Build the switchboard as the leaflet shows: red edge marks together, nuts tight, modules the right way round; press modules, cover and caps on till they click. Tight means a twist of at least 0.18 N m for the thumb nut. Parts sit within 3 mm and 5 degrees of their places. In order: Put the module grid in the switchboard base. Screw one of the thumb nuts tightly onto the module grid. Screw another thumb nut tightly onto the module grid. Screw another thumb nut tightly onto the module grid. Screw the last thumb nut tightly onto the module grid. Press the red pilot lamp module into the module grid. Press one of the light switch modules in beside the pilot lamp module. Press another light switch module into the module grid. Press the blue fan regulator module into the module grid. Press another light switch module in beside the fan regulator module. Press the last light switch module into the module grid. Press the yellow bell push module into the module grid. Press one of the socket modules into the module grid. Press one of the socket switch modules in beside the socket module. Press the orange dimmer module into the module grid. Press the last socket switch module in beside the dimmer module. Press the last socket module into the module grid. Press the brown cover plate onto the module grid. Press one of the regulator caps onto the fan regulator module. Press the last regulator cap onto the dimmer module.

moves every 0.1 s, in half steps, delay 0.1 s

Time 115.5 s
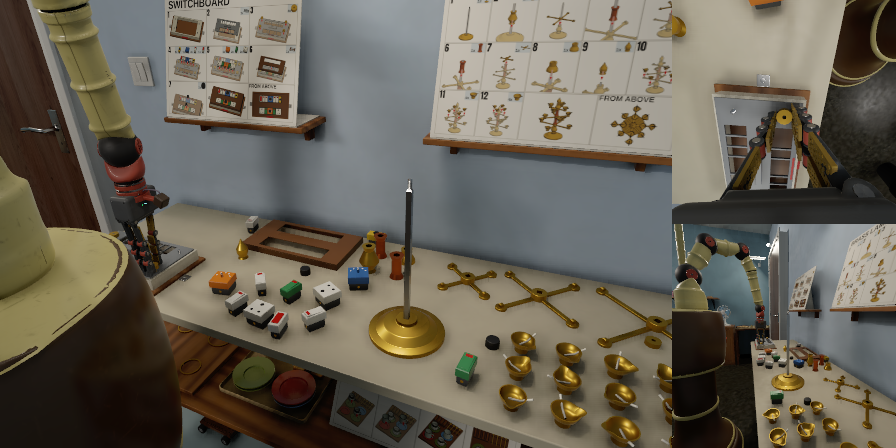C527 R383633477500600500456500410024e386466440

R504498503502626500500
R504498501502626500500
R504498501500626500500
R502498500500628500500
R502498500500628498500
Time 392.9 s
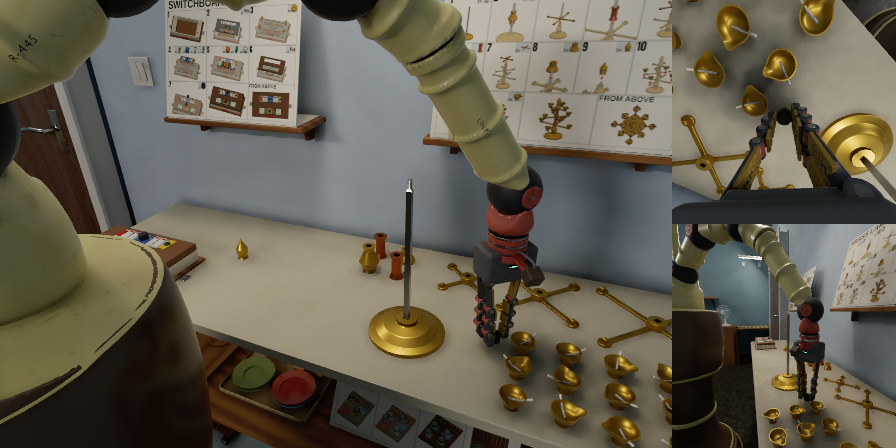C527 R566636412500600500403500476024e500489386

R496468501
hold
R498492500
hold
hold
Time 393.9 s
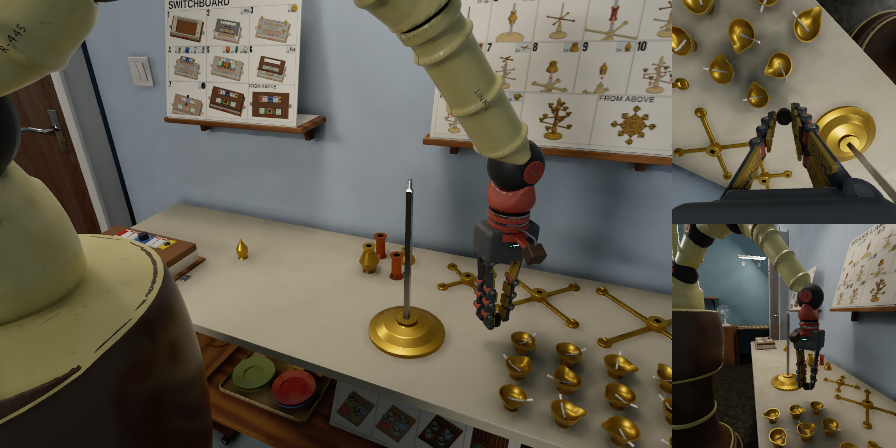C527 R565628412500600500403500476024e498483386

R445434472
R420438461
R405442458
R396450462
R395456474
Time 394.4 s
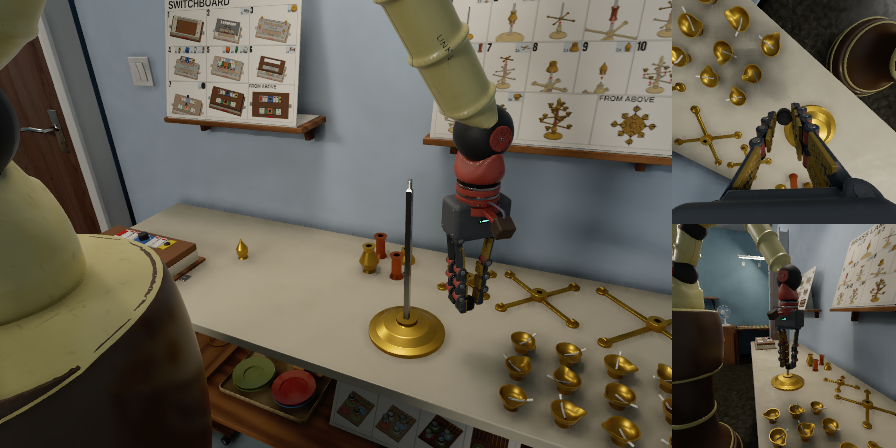C527 R548612404501600500403501476024e486463381

R393470494
R391480512
R388490528
R386494538
R383496541
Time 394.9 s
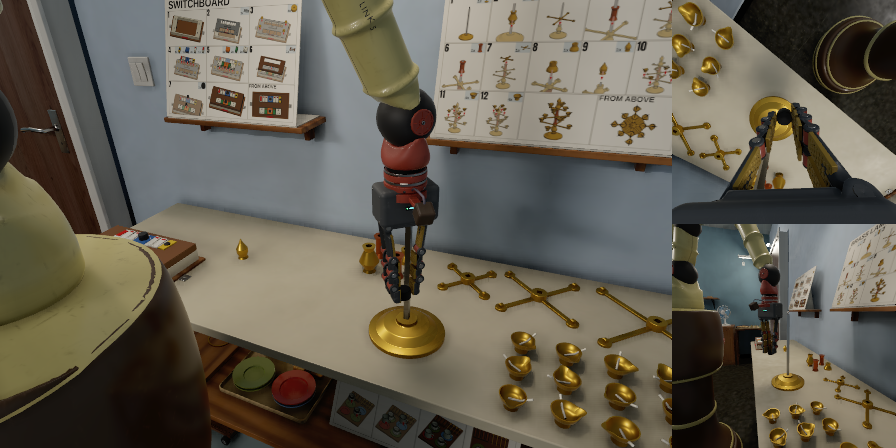C527 R520607406501600499403501477024e471449381

R381496543
R381496543
R383496541
R387496542
R389496544
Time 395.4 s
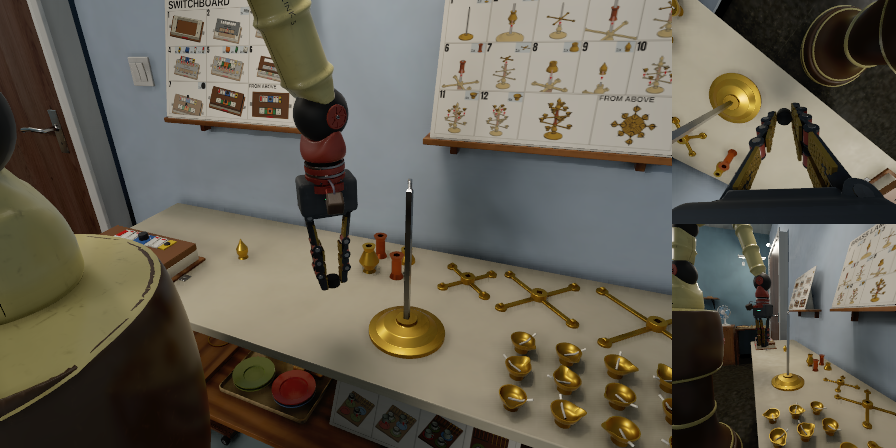C527 R487607417501600499403501477024e453443389

R388498546
R388500546
R389502544
R389500544
R387496544
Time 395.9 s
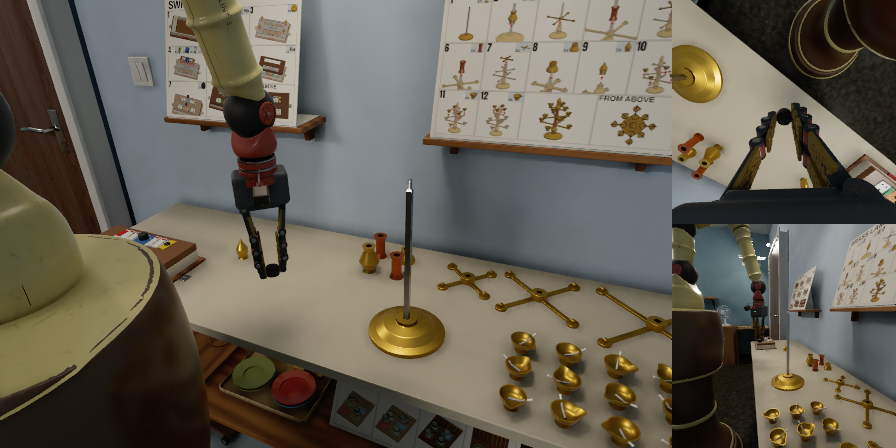C527 R462607428501600499403501477024e440441396

R383496543
R384498545
R386502550
R391508555
R394512560
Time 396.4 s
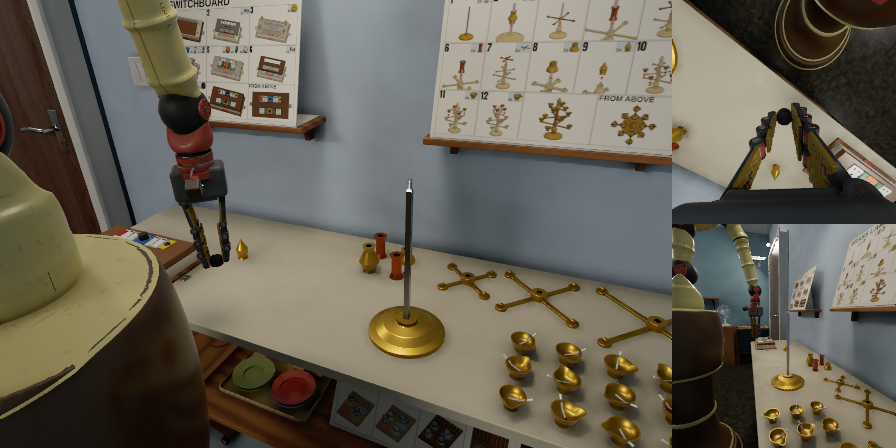C527 R432607439501600499403501477024e423440403

R399516565
R400516567
R401516571
R403514572
R403514572
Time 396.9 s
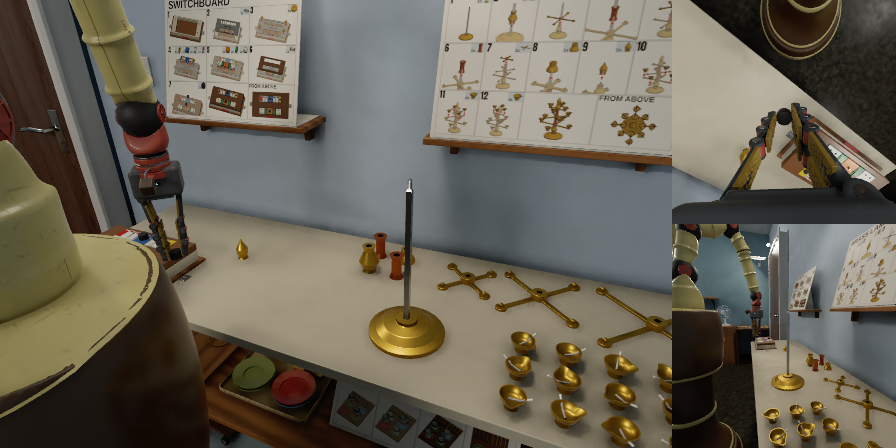C527 R404613458501600499403501476024e404447416

R404514568
R404516570
R404516570
R404516570
R404514570
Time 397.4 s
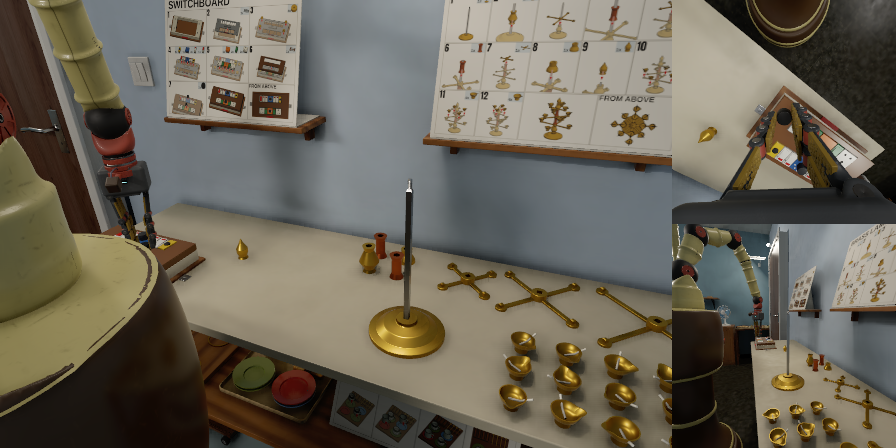C527 R379617475501600499403501476024e389456425

R405516566
R407518562
R422520551
R441518539
R465514523
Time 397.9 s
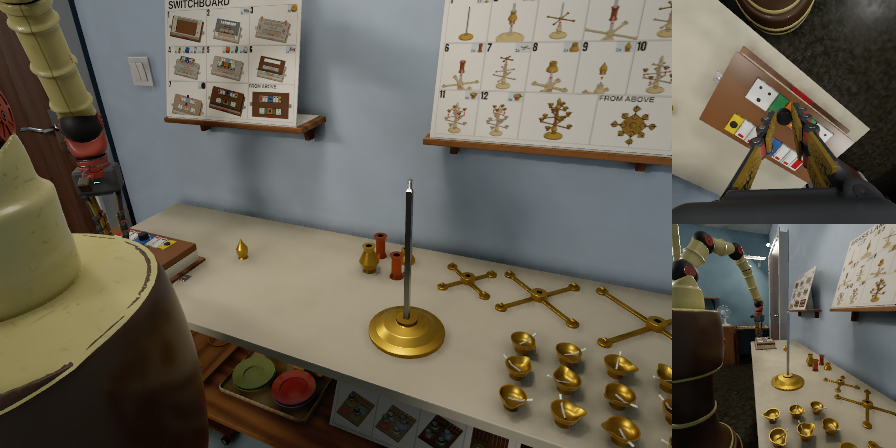C527 R358622488501600499403501476024e379465431

R483508511
hold
R500498500
hold
hold
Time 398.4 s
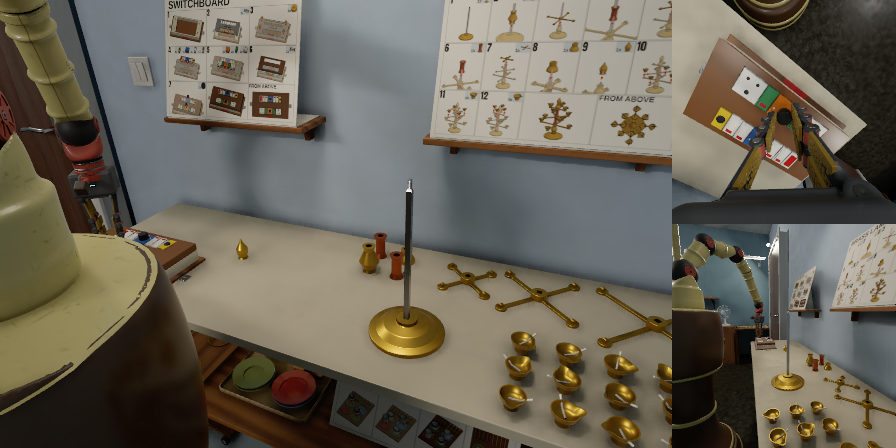C527 R355624491500600500403500477024e376469433

hold
hold
R503496496
R505496495
hold
hold
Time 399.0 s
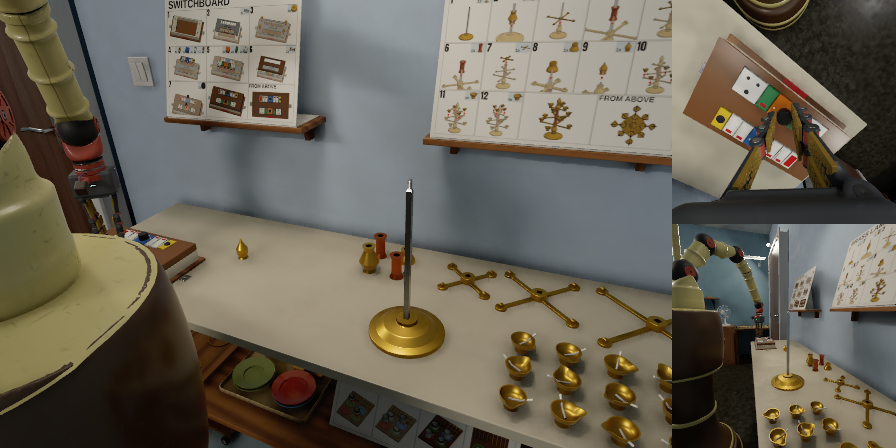C527 R355624491500600500403500476024e376469433

hold
R502498498
R502500498
R503504496
R503506496
R503506496
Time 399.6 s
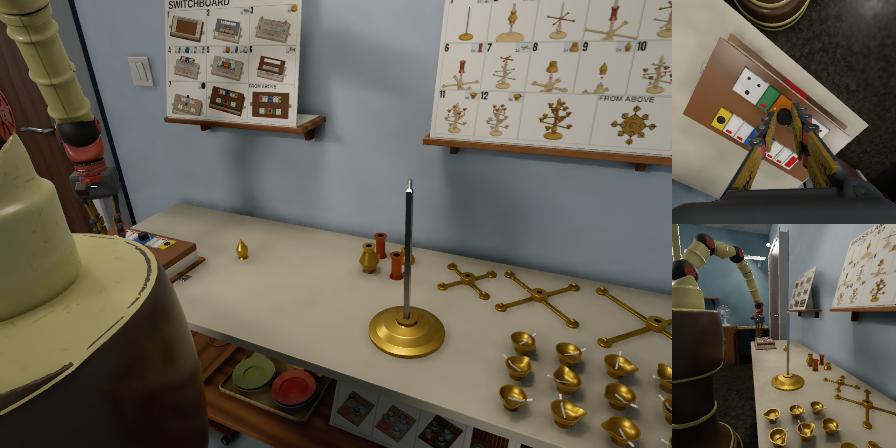C527 R355625491500600500403500476024e376469434

R500506498
R500504498
hold
hold
R500496498
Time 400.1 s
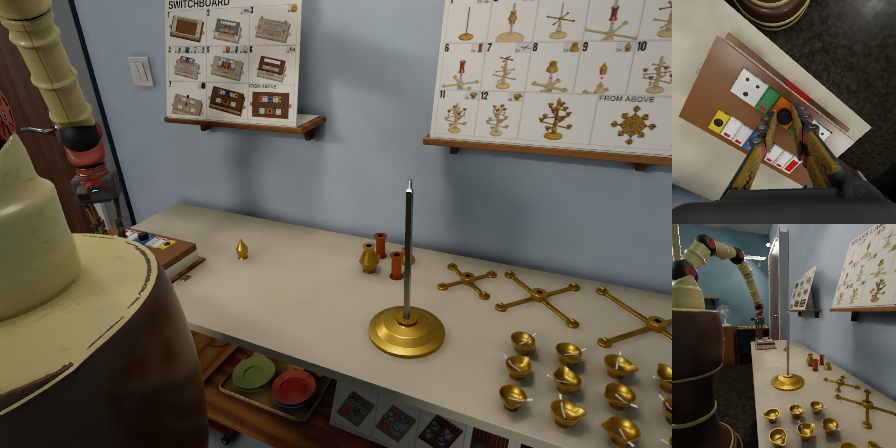C527 R355627491500600500403500476024e376471434

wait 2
R503498496
R503502496
R503508496
R503512496
R503512496
R502514498
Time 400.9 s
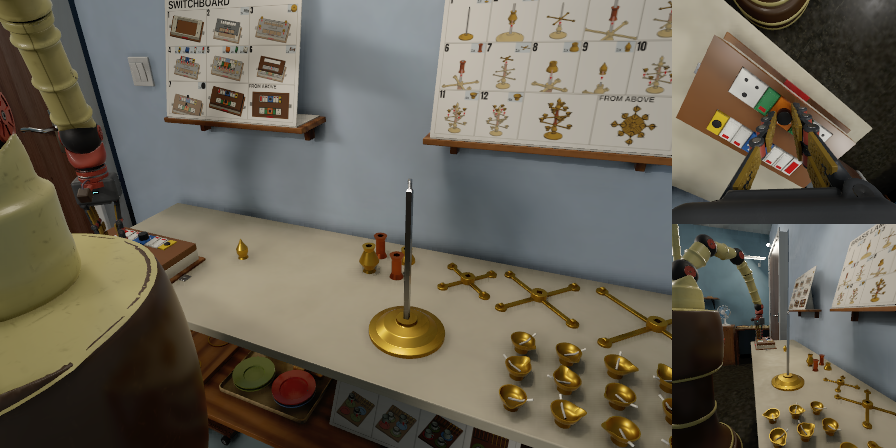C527 R355628490500600500403500476024e376472435

hold
hold
hold
hold
R503510495
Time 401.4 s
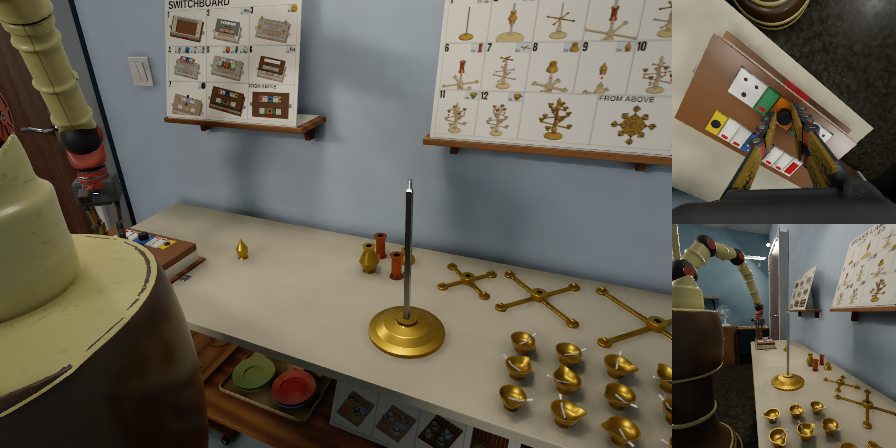C527 R355629491500600500403500477024e376473435

R503512495
R503514495
R503516496
hold
R503516496
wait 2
R503510496
R503504496500500498515
